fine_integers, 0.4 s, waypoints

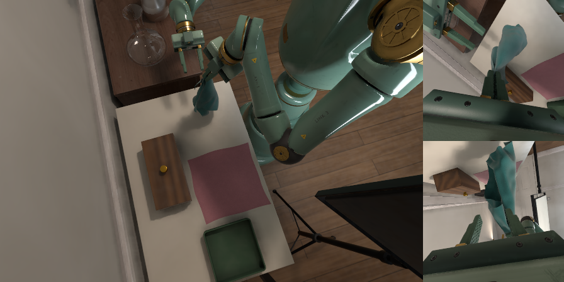R 432 37 1022, -23 92 -31, -97 -25 -2, 50. L 376 120 1106, 47 -1 -88, -63 70 -34, 3. Base. Camera 351 517 1738, 1 -28 -96, -100 -4 0
43171,3693,102188,-16556,12625,11793,5032,37553,12012,110580,-10397,24739,-2693,309,0,0,0

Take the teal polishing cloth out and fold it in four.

43166,3712,102206,-16566,12628,11817,5032,37468,11911,110661,-10390,24741,-2694,551,0,20,1
